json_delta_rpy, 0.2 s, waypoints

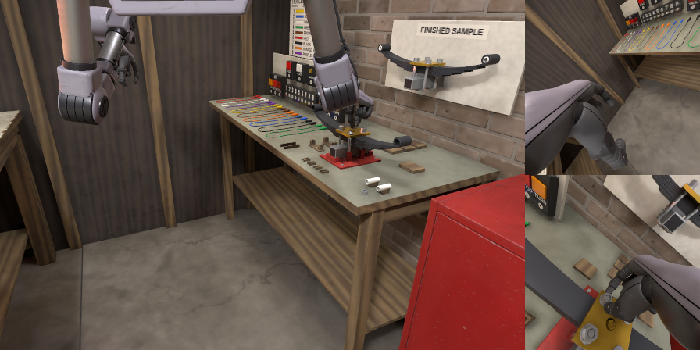R 485 -490 985, 1 2 -100, 48 -88 -1, 3, tips 13 33 124, 22 59 125, 5 45 63, -12 41 57, -28 39 52. L 440 299 1143, 0 0 -100, -100 1 0, 38, tips 15 -10 115, 24 -82 117, 5 -43 74, -11 -40 66, -27 -38 59. Base. Camera -770 -140 1353, 91 -1 -41, -1 -100 -1

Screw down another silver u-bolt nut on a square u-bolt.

{"right": {"position": {"x": 0.7, "y": 4.1, "z": -0.5}, "rotation": {"roll": -0.5, "pitch": 0.4, "yaw": -56.9}, "grip": 0.00, "thumb": {"thumb_x": 4.1, "thumb_y": 10.1, "thumb_z": -3.1}, "index": {"index_x": -1.0, "index_y": -9.0, "index_z": -3.5}, "middle": {"middle_x": 0.0, "middle_y": 0.5, "middle_z": -0.1}, "ring": {"ring_x": 0.0, "ring_y": 1.3, "ring_z": -0.6}, "little": {"little_x": 0.0, "little_y": 1.1, "little_z": -1.2}}, "left": {"position": {"x": 0.0, "y": 0.4, "z": 0.0}, "rotation": {"roll": -0.1, "pitch": 0.0, "yaw": 0.0}, "thumb": {"thumb_x": -0.9, "thumb_y": -0.3, "thumb_z": 0.5}, "index": {"index_x": -0.3, "index_y": 0.0, "index_z": 0.0}, "middle": {"middle_x": 0.0, "middle_y": 0.2, "middle_z": 0.0}, "ring": {"ring_x": -0.1, "ring_y": 0.0, "ring_z": 0.1}, "little": {"little_x": -0.3, "little_y": 0.0, "little_z": -0.3}}, "base": {"forward": 0.0, "left": -0.2, "turn_left": 0.0}}
